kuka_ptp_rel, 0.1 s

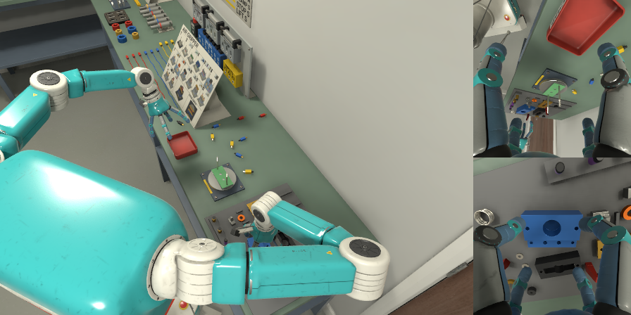R joints 53 81 -81 131 68 -66 75, 302 -338 94, 0 0 -100, 99 -15 0, 85, tips 0 -49 123, 49 0 123, 0 50 123, -49 0 123. L joints 80 37 -87 57 -57 65 60, 567 137 167, -8 -44 -90, 81 49 -32, 126, tips 0 73 123, 73 0 123, 0 -73 123, -73 0 123. Torso joints 580. Base. Camera -145 -409 1057, 59 22 -77, 39 -92 3

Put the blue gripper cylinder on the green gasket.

R: PTP_REL {A1 -0.38, A2 -0.38, A3 -0.16, A4 -0.24, A5 -0.58, A6 0.18, A7 0.21}
R: GRIP(85.8)
